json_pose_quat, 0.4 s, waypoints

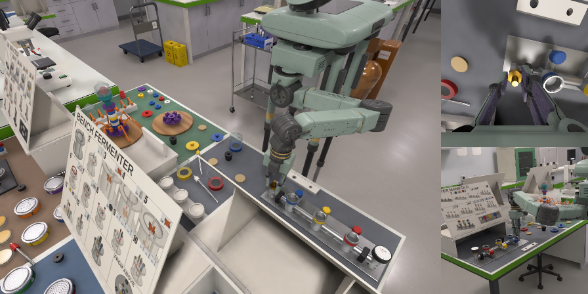R 592 220 71, 0 -1 -100, -19 98 -1, 25. Base. Camera 1098 486 729, -52 -54 -66, -71 70 -2
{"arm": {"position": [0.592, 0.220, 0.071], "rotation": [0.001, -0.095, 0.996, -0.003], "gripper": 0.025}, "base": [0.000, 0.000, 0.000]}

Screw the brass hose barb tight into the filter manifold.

{"arm": {"position": [0.591, 0.221, 0.071], "rotation": [-0.001, -0.087, 0.996, 0.001], "gripper": 0.039}}
